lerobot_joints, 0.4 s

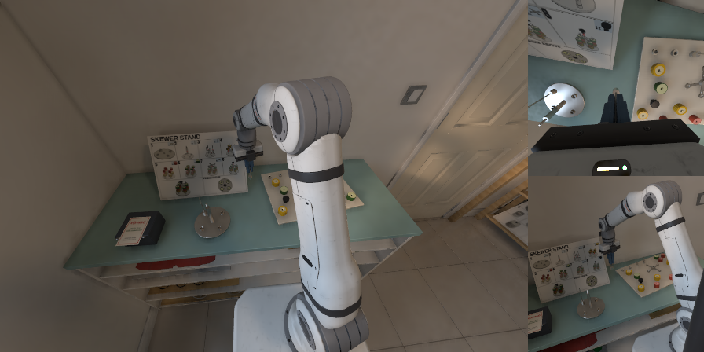R joints -17 24 97 -1 59 0, 572 154 176, 0 -1 -100, 30 -95 1, 3. Torso joints 455. Base. Camera 6 143 671, 72 -6 -69, -9 -100 0
{"j1.pos": -16.9, "j2.pos": 24.0, "j3.pos": 96.6, "j4.pos": -0.5, "j5.pos": 59.4, "j6.pos": -0.3, "grip.pos": 3, "t1.pos": 455.0, "forward.pos": 0.0, "left.pos": 0.0, "turn_left.pos": 0.0}

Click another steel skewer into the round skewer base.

{"j1.pos": -27.9, "j2.pos": 19.8, "j3.pos": 100.1, "j4.pos": -0.1, "j5.pos": 60.2, "j6.pos": 2.0, "grip.pos": 0, "t1.pos": 455.0, "forward.pos": -0.1, "left.pos": 0.0, "turn_left.pos": 0.0}
